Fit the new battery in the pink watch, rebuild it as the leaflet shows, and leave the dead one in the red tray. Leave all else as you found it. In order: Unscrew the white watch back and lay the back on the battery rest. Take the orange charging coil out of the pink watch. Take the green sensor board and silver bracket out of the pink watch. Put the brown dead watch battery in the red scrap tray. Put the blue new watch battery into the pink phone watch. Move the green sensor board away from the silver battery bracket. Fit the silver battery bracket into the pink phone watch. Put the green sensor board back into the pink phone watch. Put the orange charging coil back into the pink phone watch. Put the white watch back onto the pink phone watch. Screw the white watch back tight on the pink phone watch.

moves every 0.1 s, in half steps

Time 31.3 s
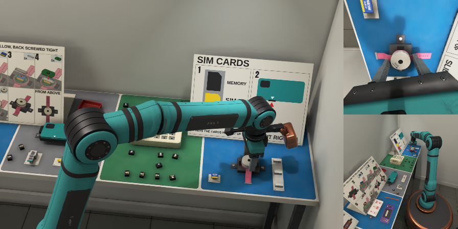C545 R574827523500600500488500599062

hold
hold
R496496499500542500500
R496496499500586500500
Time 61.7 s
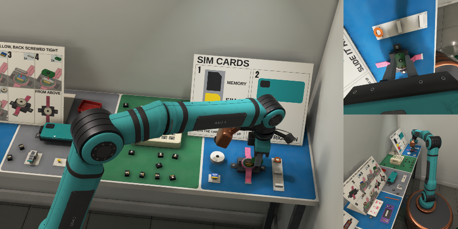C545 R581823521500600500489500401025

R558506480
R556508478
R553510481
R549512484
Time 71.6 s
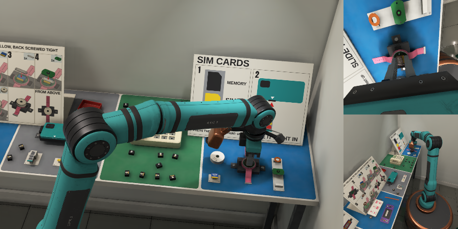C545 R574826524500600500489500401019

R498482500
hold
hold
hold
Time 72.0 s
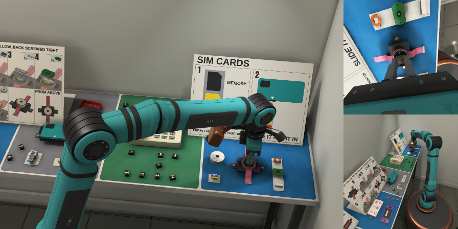C545 R574824524500600500489500401019

R490484500
R479472501
R460460503500498500500
R441456505500496500500
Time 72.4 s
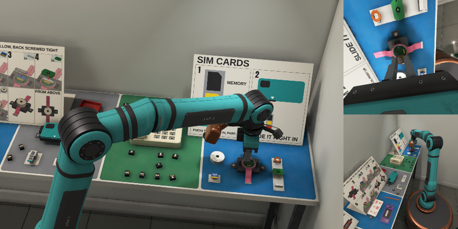C545 R571821524500600500490500401019

R416456508500490500500
R395458511500484500500
R382460514500478500500
R377464517502474500500
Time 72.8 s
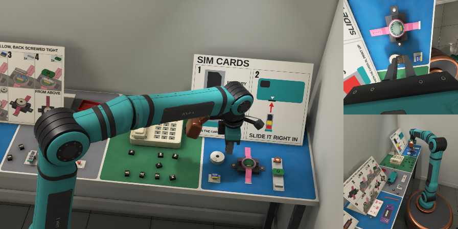C545 R552813526501600500500500400019

R377468519502470502500
R374472521500466502500
R374476521500464502500
R374478522500462500500
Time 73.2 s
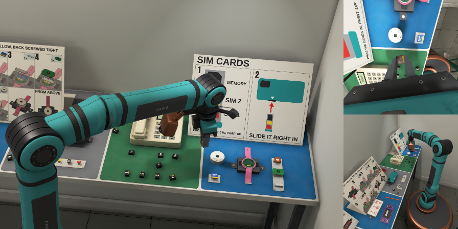C545 R531809529500600500520500402019

R376482523500460500500
R377484527500460500500
R375488527500460502500
R374488529500460502500
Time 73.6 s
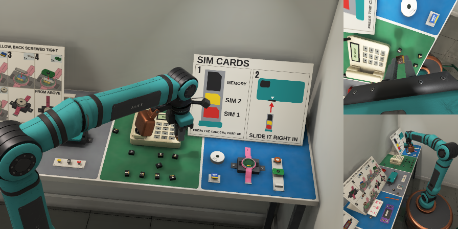C545 R510807533501600500542499409019

R376490529502460502500
R377492534502460502500
R380492538502460502500
R381494547500460500500
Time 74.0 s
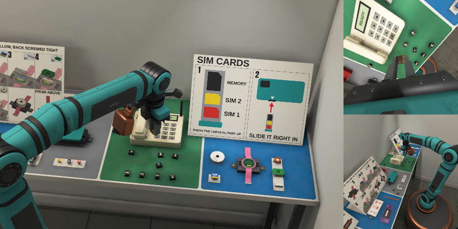C545 R492806538500600500560500420019

R385496556500462500500
R387500562500464500500
R392502568500466502500
R394502570500466502500
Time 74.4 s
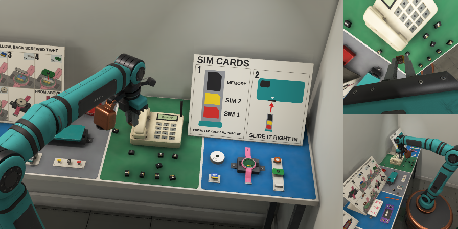C545 R470806550501600499578499437019

R395502572502468502500
R397502575502470502500
R401504576502478502500
R404508581502484502500
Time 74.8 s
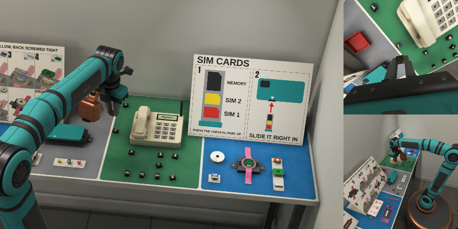C545 R452806562501600499587499451019

R409514584
R416520591
R425528596
R433536597
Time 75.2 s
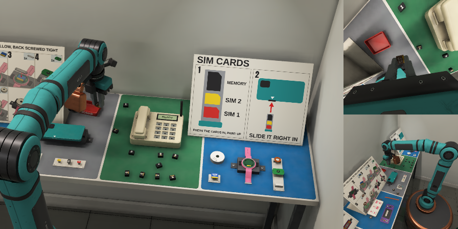C545 R438810577500600499588499453019

R445544586
R459548571
R474546550
R484538533
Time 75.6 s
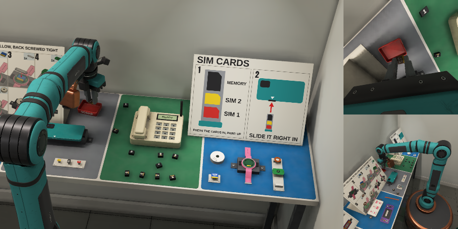C545 R431818588500600499588500453019

R492524517
hold
hold
hold
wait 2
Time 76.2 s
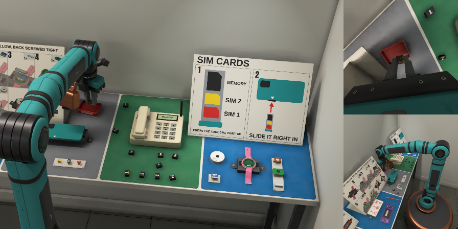C545 R430821591500600500588500453019

hold
R503498497
hold
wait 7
R497504503
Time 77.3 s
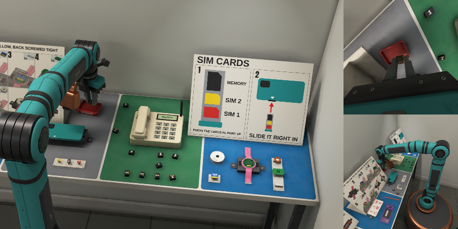C545 R431821590500600500588500453019

R494512509
R491524512
R491530512
R494536507
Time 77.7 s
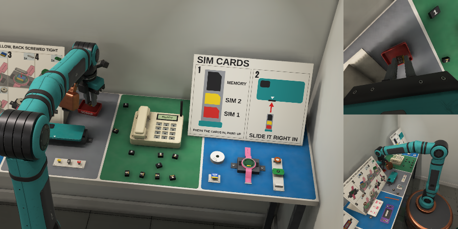C545 R429825592500600500588500453019

R497536503
R500530500
R500522498
R500514498
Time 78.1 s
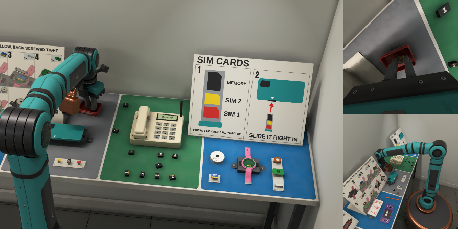C545 R429831593500600500588500453019

R500508498
R500504498
hold
hold
hold
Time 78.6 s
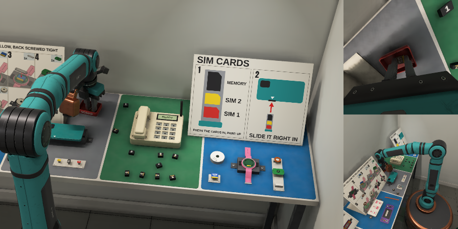C545 R429832593500600500588500453019

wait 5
R500498498500500500509
hold
hold
hold
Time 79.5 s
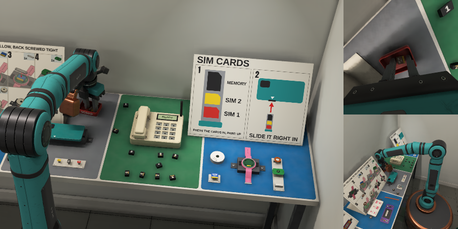C545 R429832593500600500588500453028

R500482498
R501466496
R504446491
R508430481
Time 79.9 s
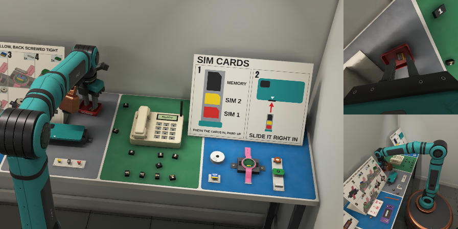C545 R429828593500600500588500453028

R521420464
R534414442
R549424421
R559440405
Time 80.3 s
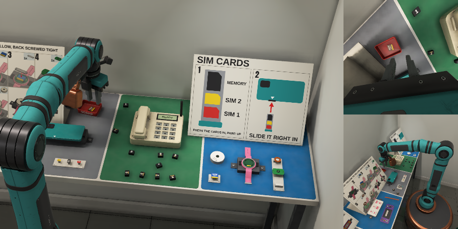C545 R436813583500600500588500453028

R568458401
R573470398
R578480401500502498500
R582490402498508498500
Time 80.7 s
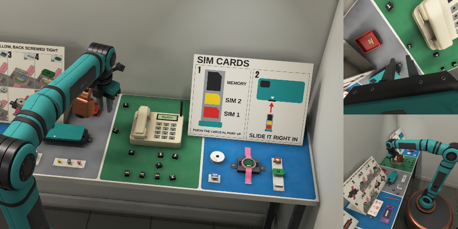C545 R448808566499600501588501453028

R586496403498516498500
R587500405498524500500
R591500408500532500500
R594500411500538500500
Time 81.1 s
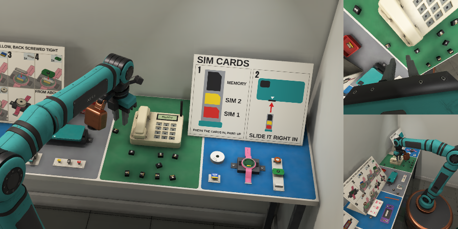C545 R464808550499600501580501440028

R597500416498542498500
R600498420498544498500
R603500427498544498500
R608504430498544498500
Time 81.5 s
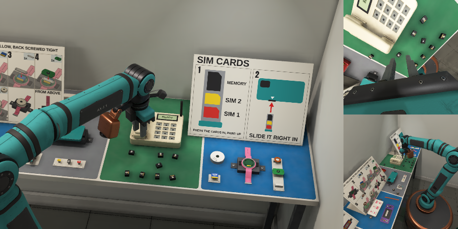C545 R481808537499600501563501422028

R610510433498542498500
R610514433498544498500
R610520433498544498500
R610522433498544500500
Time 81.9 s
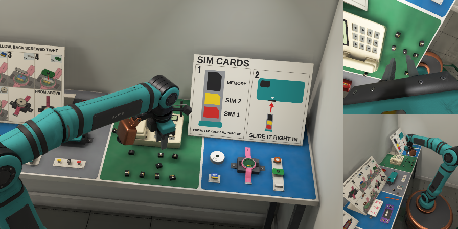C545 R500811527500600501541501409028

R610526433498544500500
R609526437498546498500
R608526442498546498500
R610526451498548498500
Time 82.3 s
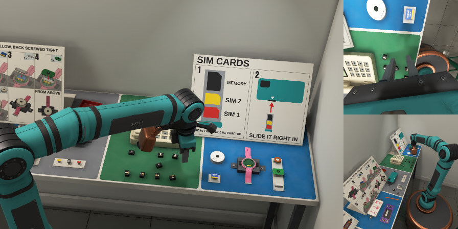C545 R519815516499600500515500401028

R612528460500546498500
R612534468500544498500
R600540476500532500500
R583544480498520500500
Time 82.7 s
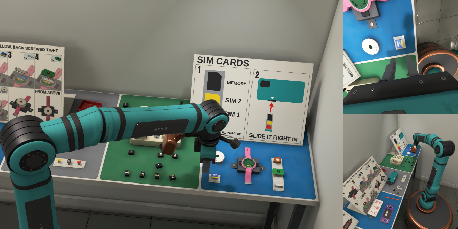C545 R537821512499600501492501400028

R558544487
R537538492
R517524498
R506510499500500498500
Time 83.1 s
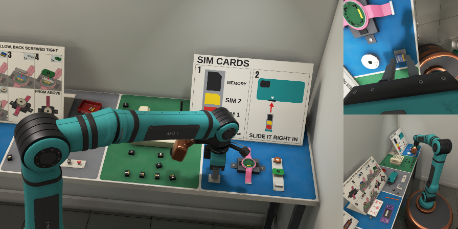C545 R544828510499600500490500401028

hold
hold
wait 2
R496498499
R496498501
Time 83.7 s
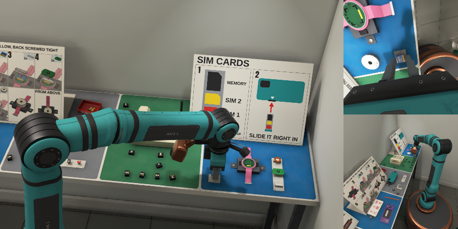C545 R544828510500600500490500401028

hold
hold
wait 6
R496502499
R497506497500500500497
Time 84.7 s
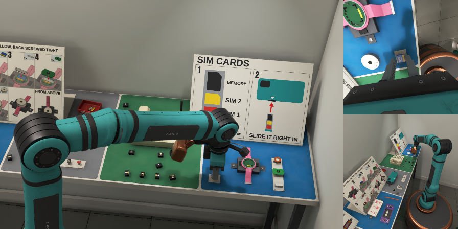C545 R543828511500600500490500401028

R497508497500500500507
R498506500
R498504500
R498502500
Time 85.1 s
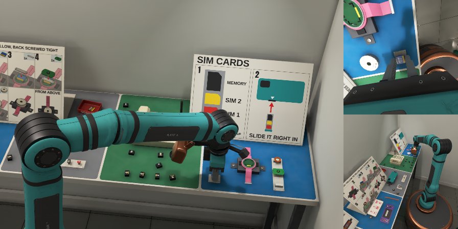C545 R543830510500600500490500401025

hold
R498498500500500500497
hold
R498498500500500500497
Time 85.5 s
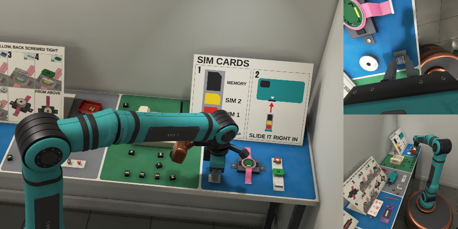C545 R543830510500600500490500401020

hold
R496498499500500500497
hold
hold
R498498500500500498497
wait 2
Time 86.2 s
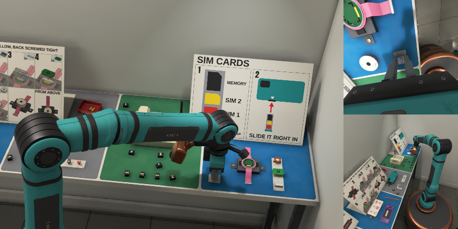C545 R543830510500600500490500401019

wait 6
R498490500
R498484500
R502474500
R507468504
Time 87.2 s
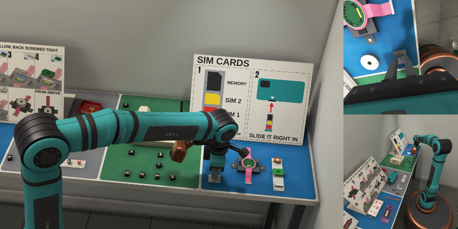C545 R543828510500600500490500401019

R523466509
R535468516
R550474522
R559480528
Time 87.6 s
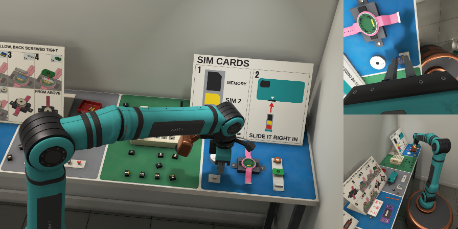C545 R549823513500600500490500401019

R567488530
R569492530500500500500
R569496530
R569498530
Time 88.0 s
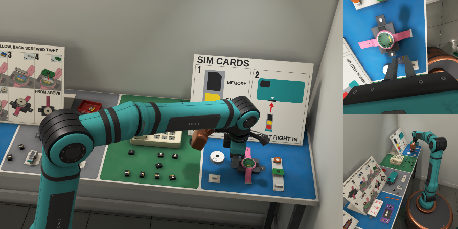C545 R559822518500600500490500401019

R564502527
R556504523
R543510518
R530516513
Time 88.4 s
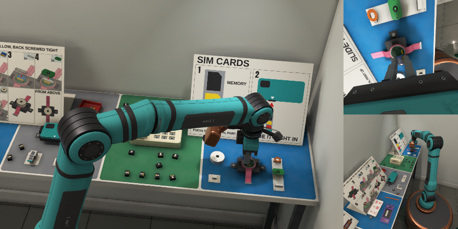C545 R571823523500600500490500401019

R517520506
R506516501
R500510500
hold
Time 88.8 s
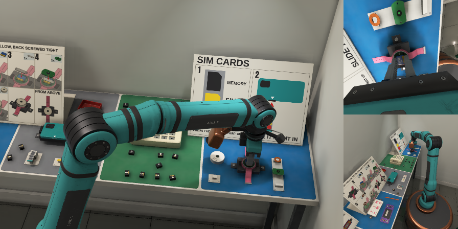C545 R574826524500600500490500401019

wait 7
R498498500500500500496
hold
R498500498
R498500498
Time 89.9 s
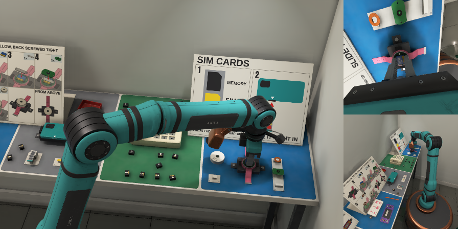C545 R574826524500600500490500401019

R498500500
R498500500
R498500500
R498500500
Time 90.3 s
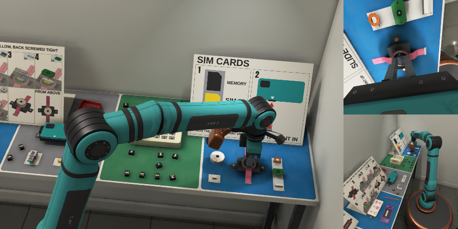C545 R574827524500600500490500401019

R498502500
hold
R498502500
hold
hold
hold
hold
hold
hold
hold
R498500500
R498498500
hold
R498496500
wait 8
R498498500500500500516
hold
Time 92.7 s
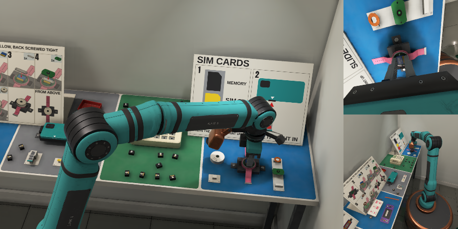C545 R574827524500600500490500401021

hold
hold
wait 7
R498496500500500500497
R498496500500500500496
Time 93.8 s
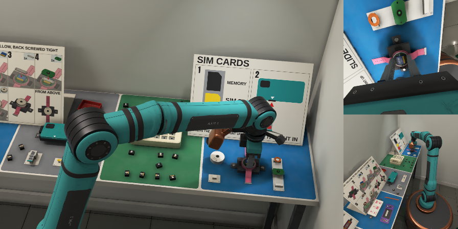C545 R574827524500600500490500401031

hold
R498496500500500498497
hold
R496496499500500500497
